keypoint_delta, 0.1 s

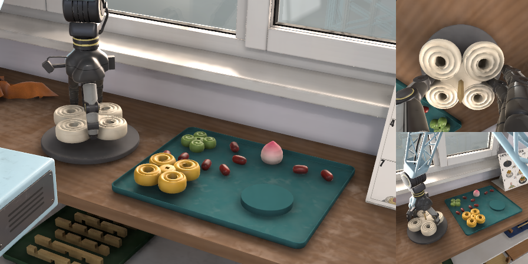R -248 646 1459, 0 100 0, -24 0 97, 116, tips 0 -73 176, 30 94 176, 0 66 178, -30 95 176. Camera 716, 1 42 91, 100 -2 0

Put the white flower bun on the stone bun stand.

R500506500496500514504500486t500512502i500500499m500481501r500500500
